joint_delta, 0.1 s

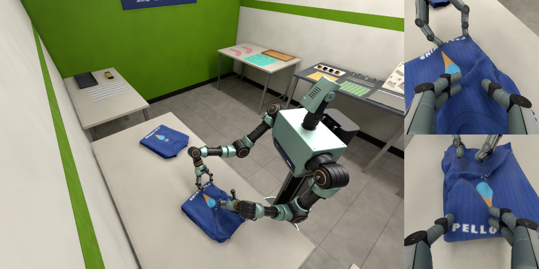R joints 39 -8 65 31 -114 -20, 547 -42 868, -25 54 -80, 83 55 11, 62, tips 0 -40 145, 12 39 147, -12 39 147. L joints 3 -1 117 38 -99 17, 464 87 877, 24 -62 -74, -97 -13 -21, 35, tips 0 26 145, 12 -25 147, -12 -26 146. Torso joints 690. Base. Camera 686 605 1895, -12 -74 -67, -99 17 0

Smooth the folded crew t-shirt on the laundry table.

R529488432457511451501t500499500i500500500m500500500 L450510520512534535499t500500500i500501500m500501501 B500500500
